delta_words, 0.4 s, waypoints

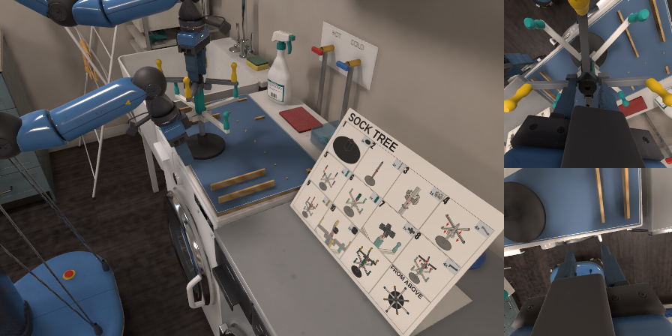R -177 596 816, 23 97 12, 45 0 -89, 44. L -154 454 1011, 0 100 0, 34 0 94, 39. Base. Camera 1570, 0 62 79, 100 0 0

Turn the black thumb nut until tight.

L right 0 ccw 5 close 39 B500500500
